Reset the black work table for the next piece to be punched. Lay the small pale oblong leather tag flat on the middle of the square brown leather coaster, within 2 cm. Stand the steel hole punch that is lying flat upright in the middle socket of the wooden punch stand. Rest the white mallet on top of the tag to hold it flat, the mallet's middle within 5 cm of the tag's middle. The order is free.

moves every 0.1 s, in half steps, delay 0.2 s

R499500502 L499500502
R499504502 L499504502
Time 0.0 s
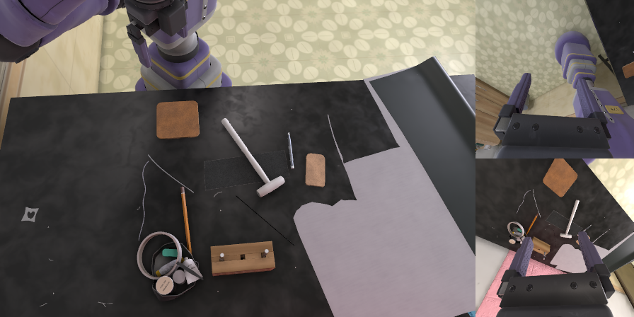C566 R478603341500600500563500578068e430583330 L569601422500600500437500422068e543567470

R499514502e504514498 L499514502e501510493
R499528502e505530497 L499530502e501526493
R500542500e505542497 L499542502e502538494
R500552500e504546495 L499550502e505542497
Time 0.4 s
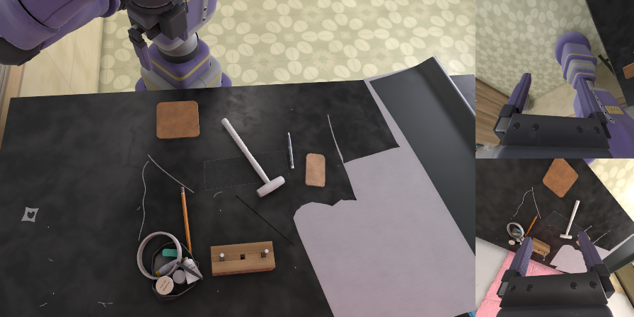C566 R478606341500600500563500578068e430584330 L570604422500600500437500422068e543568470

R499548502e501544496 L499550502e505542497
R498540503e504540495 L497542500500500500500e505540494
R498538503e505540497 L498538503e505540494
R497540500e505540497 L498540503e504540495
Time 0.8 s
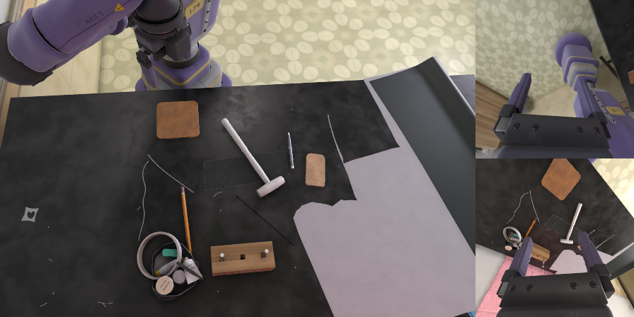C566 R478616341500600500563500578068e430594329 L570615422500600500437500422068e543577471

R497540500e505540497 L499540502e507540495
R498536503e505536497 L497536500e505538494
R498538503e505538497 L496538502e504540495
R499538502e505540497 L498538503e504540495
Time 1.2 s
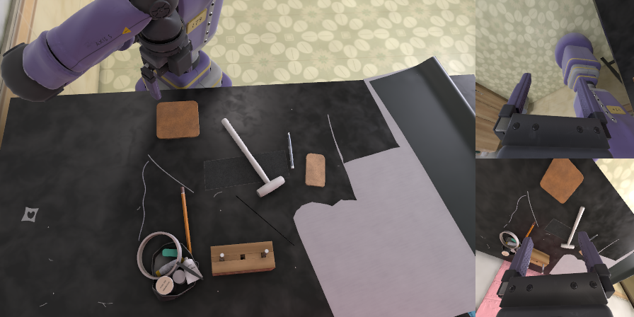C566 R478625341500600500563500578068e430603329 L570624422500600500437500422068e544586471

R499530502e507536498 L498530503e502538494
R498516503e506524499 L498516503e499526494
L498502503
R498500503
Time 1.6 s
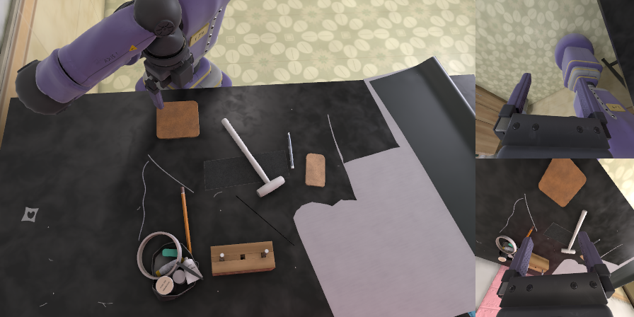C566 R478633341500600500563500578068e431612328 L570631422500600500437500422068e544595471

hold
hold
hold
R502500501500498500500
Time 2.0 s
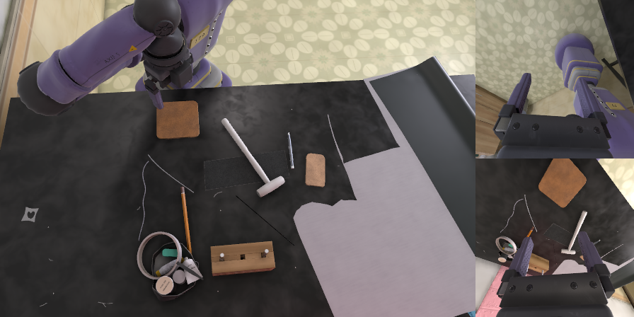C566 R478633341500600500563500578068e431613328 L570631422500600500437500422068e543596471

R506500499500496500500
R514500498500492500500
R521502496500486500497
R528504494500482500500e527494491
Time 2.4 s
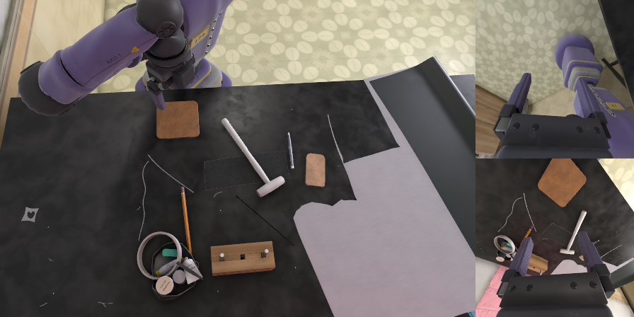C566 R479633341500600500561500579068e432613328 L570631422500600500437500422068e544596471

R535506492498478499495
R542508492498472499500
R549512493500468500500
R556512493501466498500
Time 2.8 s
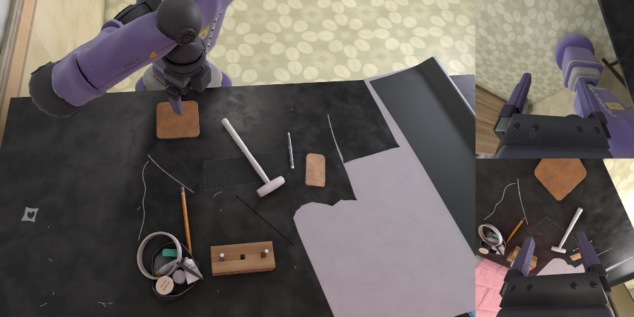C566 R486634339500600500549500587063e437611327 L570631422500600500437500422068e544596471

R559510493500464497495
R556510490498462499500
R553512491498462499500
R552514492500462497500
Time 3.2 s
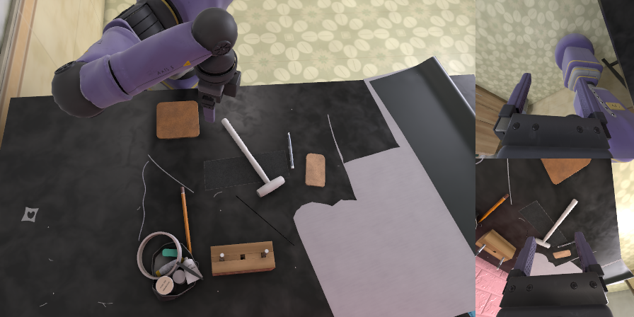C566 R499637337500600500524500597058e446608325 L570631422500600500437500422068e544596471

R547514491500462497495
R546516490498462499500
R545516492498462499500e544500502
R542516492500462500500e540500504
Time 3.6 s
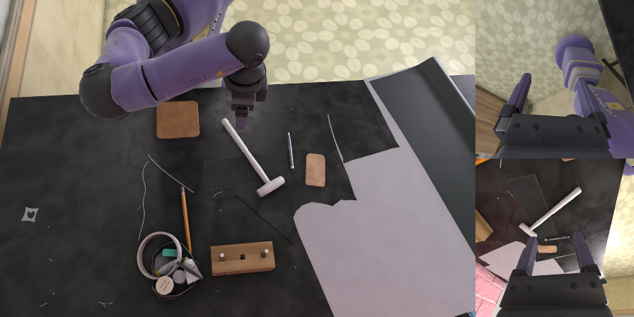C566 R511640335500600500495499600053e456608325 L570631422500600500437500422068e543596471

R539516492500462497495
R537516491500462497500
R536516490498462499500
R533518493498464499500
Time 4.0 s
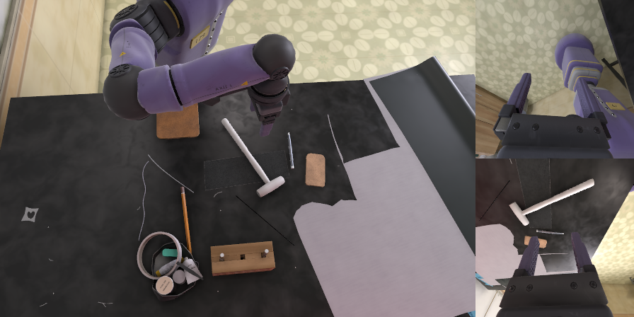C566 R520644333500600501466499594048e465609325 L570631422500600500437500422068e543596471

R531518493498464499495
R529520492500462500500
R528522494500462500500
R525522494500462497500
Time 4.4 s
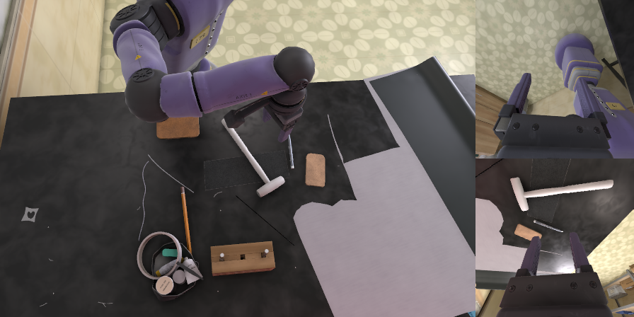C566 R528648332499600500441499581043e472611326 L570631422500600500437500422068e543596471

R521522496500462497495
R520522498498462499500
R518524499500464500500e522508507
R517524498500464500500
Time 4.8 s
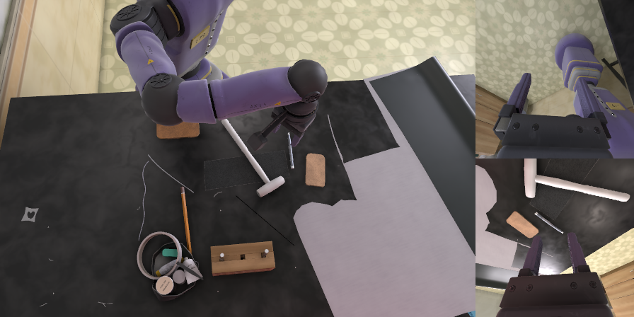C566 R534654330500600501420499560038e478615326 L570631422500600500437500422068e543596471

R515524497498462499495
R515524497500462497500
R512524497501464498500
R507524498500466500500
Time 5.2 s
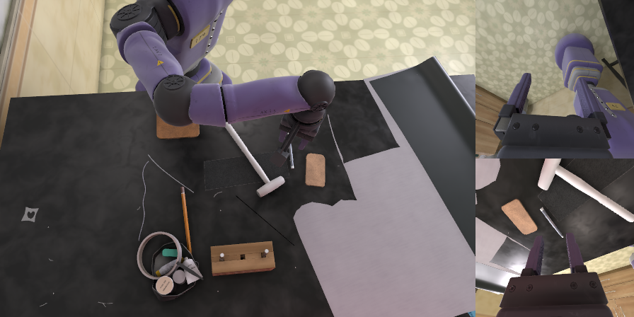C566 R538659330499600500406499535033e482617327 L570631422500600500437500422068e543596471

R503522500498468499497
R500520500498470499500
R498518499500476500500
R500514497500482500500
